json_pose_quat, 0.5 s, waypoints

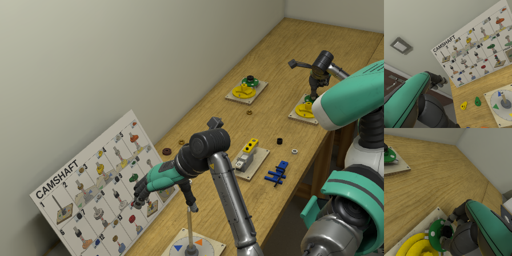R 444 -537 57, 2 -1 -100, 35 -94 1, 12, tips 13 28 124, 17 63 125, 6 45 62, -10 43 56, -22 42 51. L 408 433 303, 0 0 -100, -97 -26 0, 96, tips 15 12 123, 21 -106 124, 4 -106 125, -13 -107 122, -28 -104 102. Base. Camera -103 1051 1059, 47 -67 -57, -83 -55 -4
{"right": {"position": [0.444, -0.537, 0.057], "rotation": [0.005, 0.984, 0.176, 0.007], "gripper": 0.012, "thumb": [0.013, 0.028, 0.124], "index": [0.017, 0.063, 0.125], "middle": [0.006, 0.045, 0.062], "ring": [-0.010, 0.043, 0.056], "little": [-0.022, 0.042, 0.051]}, "left": {"position": [0.408, 0.433, 0.303], "rotation": [0.001, 0.794, -0.608, 0.001], "gripper": 0.096, "thumb": [0.015, 0.012, 0.123], "index": [0.021, -0.106, 0.124], "middle": [0.004, -0.106, 0.125], "ring": [-0.013, -0.107, 0.122], "little": [-0.028, -0.104, 0.102]}, "base": [0.000, 0.000, 0.000]}

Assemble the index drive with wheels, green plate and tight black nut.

{"right": {"position": [0.442, -0.538, 0.057], "rotation": [0.005, 0.981, 0.196, 0.006], "gripper": 0.016, "thumb": [0.015, 0.024, 0.124], "index": [0.017, 0.067, 0.126], "ring": [-0.011, 0.043, 0.056]}}
